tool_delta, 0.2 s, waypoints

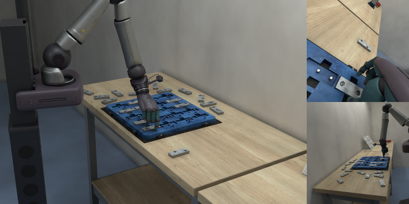R -6 767 1688, 0 100 0, 48 0 -88, 35, tips 15 12 124, 16 81 126, 6 43 71, -10 40 64, -20 36 61. Base. Camera 810, 0 37 93, 100 0 0

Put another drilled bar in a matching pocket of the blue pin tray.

R500554483500500499499t501501500i500499500m500500502r500500502l500503499 B500500500
